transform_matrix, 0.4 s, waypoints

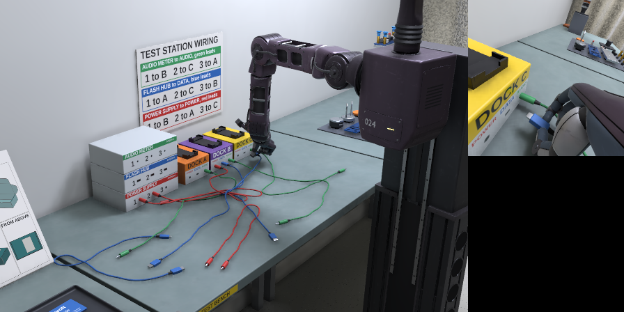R -26 -623 872, 6 -40 -92, -98 -18 1, 3, tips 14 26 90, 16 47 92, 5 37 55, -8 36 48, -18 35 44. Base. Camera 1267 839 1642, -59 -72 -37, -78 63 1
matrix: 0.173 -0.983 0.065 -0.026 -0.899 -0.184 -0.397 -0.623 0.402 0.011 -0.915 0.872; gripper: 0.003; thumb: 0.014 0.026 0.090; index: 0.016 0.047 0.092; middle: 0.005 0.037 0.055; ring: -0.008 0.036 0.048; little: -0.018 0.035 0.044
base: 0.000 0.000 0.000

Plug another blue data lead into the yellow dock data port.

matrix: 0.173 -0.983 0.065 -0.026 -0.900 -0.184 -0.396 -0.627 0.401 0.010 -0.916 0.867; gripper: 0.000; thumb: 0.014 0.032 0.088; index: 0.016 0.043 0.090
